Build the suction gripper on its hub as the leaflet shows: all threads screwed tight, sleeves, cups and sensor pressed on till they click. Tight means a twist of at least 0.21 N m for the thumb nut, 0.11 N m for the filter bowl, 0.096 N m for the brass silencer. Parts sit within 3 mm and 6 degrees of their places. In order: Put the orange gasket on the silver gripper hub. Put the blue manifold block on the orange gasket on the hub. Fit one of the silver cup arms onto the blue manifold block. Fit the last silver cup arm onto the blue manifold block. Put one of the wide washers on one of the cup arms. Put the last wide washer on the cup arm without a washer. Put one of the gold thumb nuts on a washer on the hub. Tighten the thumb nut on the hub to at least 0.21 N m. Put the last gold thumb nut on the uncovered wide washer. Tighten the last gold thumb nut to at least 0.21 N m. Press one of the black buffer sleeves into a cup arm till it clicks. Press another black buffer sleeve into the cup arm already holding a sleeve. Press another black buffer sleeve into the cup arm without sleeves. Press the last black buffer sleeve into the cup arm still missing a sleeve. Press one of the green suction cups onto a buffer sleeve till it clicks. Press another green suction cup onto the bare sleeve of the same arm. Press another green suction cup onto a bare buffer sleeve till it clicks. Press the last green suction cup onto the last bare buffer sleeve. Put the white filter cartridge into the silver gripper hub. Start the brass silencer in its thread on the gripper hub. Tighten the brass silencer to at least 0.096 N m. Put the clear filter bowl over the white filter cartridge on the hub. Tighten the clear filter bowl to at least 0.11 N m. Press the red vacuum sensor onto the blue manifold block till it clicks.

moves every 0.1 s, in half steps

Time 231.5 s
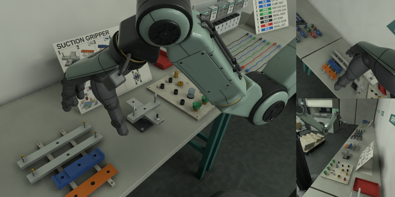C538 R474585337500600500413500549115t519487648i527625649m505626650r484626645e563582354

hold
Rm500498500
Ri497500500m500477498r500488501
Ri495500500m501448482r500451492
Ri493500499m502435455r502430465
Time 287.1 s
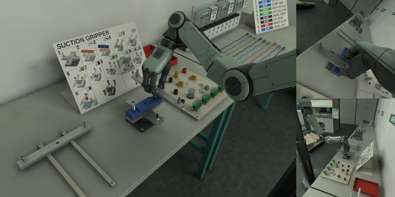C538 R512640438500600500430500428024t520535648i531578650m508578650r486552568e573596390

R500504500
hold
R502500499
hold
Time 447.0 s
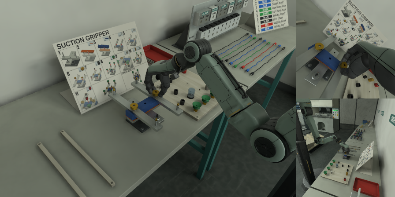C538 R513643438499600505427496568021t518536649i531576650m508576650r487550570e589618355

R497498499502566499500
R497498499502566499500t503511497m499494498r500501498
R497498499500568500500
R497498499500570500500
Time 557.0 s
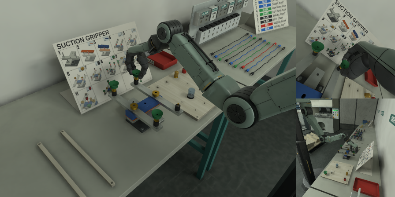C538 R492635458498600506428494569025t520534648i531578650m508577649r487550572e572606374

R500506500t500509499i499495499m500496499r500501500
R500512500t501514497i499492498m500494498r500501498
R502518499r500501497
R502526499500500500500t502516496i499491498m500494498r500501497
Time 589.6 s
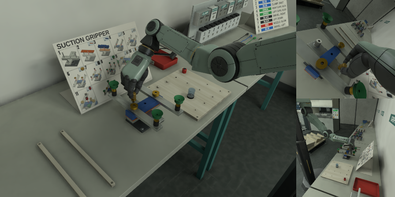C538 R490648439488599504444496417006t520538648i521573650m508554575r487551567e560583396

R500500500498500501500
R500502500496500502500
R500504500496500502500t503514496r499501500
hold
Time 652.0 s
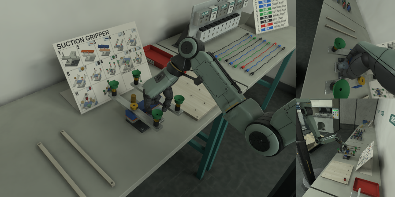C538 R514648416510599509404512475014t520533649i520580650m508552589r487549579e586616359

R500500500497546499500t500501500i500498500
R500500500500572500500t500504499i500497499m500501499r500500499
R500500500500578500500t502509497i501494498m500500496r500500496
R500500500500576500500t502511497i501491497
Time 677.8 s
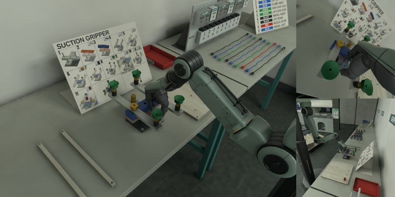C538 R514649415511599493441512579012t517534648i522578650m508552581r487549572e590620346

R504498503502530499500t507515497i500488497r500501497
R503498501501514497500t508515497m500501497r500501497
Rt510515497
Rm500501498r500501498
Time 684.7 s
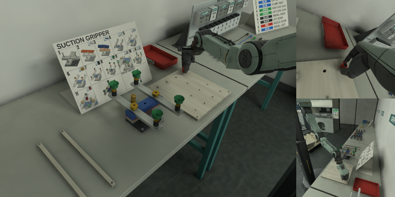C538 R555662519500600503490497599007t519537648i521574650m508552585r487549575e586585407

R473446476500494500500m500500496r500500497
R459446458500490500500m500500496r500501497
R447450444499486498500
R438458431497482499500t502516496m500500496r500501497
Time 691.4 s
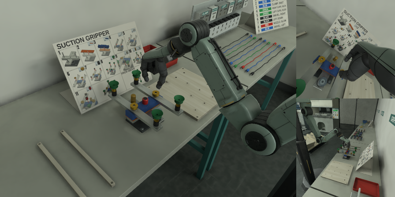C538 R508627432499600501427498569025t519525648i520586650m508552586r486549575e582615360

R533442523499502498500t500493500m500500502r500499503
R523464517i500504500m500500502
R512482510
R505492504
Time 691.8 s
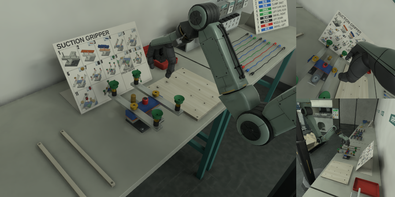C538 R514616436500600501428499569038t519517648i519596650m508553589r487548579e581613365

hold
hold
hold
hold
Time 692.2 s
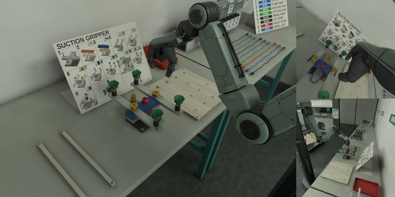C538 R514616436500600500428500570038t519517648i520595650m508553589r487548579e581612366

hold
hold
hold
hold
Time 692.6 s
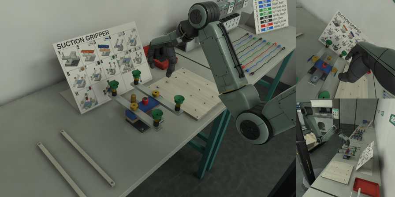C538 R514616436500600500428500570038t519517648i520595650m508553589r487548579e581612366

done
